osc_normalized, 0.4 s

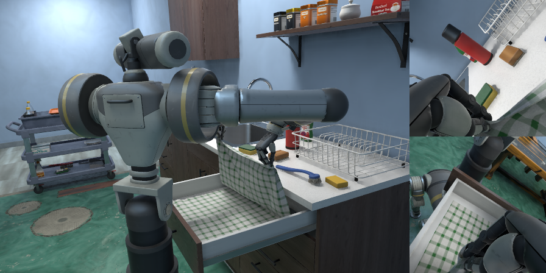R 398 -305 1030, 3 -17 -99, -54 83 -16, 0, tips 13 31 105, 21 39 104, 5 38 105, -8 36 47, -18 35 43. L 653 -34 1052, 30 1 -95, -75 62 -23, 0, tips 12 -34 105, 20 -39 105, 6 -41 106, -9 -36 47, -18 -35 42. Camera -672 -493 1425, 90 37 -25, 36 -93 -6

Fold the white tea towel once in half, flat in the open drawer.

[-0.184, 0.219, -0.291, 0.029, 0.061, 0.026, 1.00, 0.000, 0.000, 0.000, 0.000, 0.000, 0.000, 0.000, 0.000, 0.000, 0.000, 0.000, 0.000, 0.000, 0.000, 0.000, -0.223, 0.214, -0.289, 0.066, 0.096, 0.021, 1.00, 0.000, 0.000, 0.000, 0.000, 0.000, 0.000, 0.000, 0.000, 0.000, 0.000, 0.000, 0.000, 0.000, 0.000, 0.000]
